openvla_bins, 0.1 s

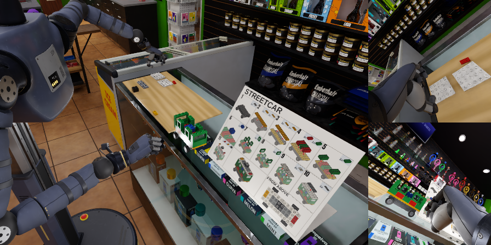R -77 89 917, 77 18 61, 44 -84 -31, 0, tips 21 44 80, 18 47 124, 6 43 74, -10 40 66, -22 39 60. L -164 -339 1521, 0 82 58, -84 31 -44, 34, tips 15 -13 109, 15 -80 110, 6 -43 74, -9 -40 66, -21 -39 60. Base. Camera 674, 0 -82 -58

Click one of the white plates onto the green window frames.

128 128 128 128 128 128 0 128 128 128 128 128 128 128 128 128 128 128 128 128 128 128 128 130 130 128 128 128 90 128 128 128 128 128 128 128 128 128 128 128 128 128 128 128 128 128 128
